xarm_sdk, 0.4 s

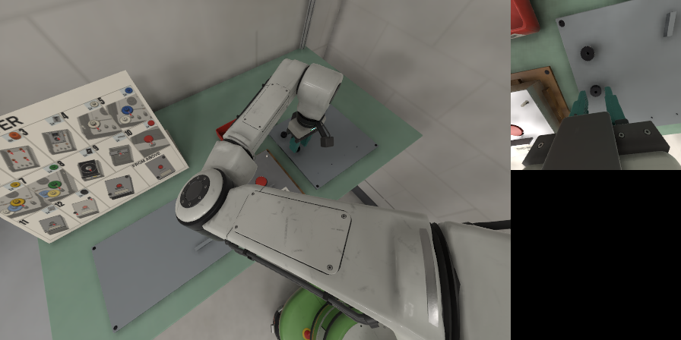R 691 -148 35, 0 0 -100, -1 -100 0, 33. Base. Head -34 64. Camera 493 160 541, 36 -25 -90, -57 -82 0
arm.set_servo_cartesian([691.3, -148.2, 35.3, 180.0, 0.0, -0.7])
arm.set_gripper_position(300)
base.move(0.0, 0.0, 0.0)
head.move(-34.5, 64.1)

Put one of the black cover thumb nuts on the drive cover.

arm.set_servo_cartesian([691.4, -147.7, 29.6, 180.0, 0.0, -0.7])
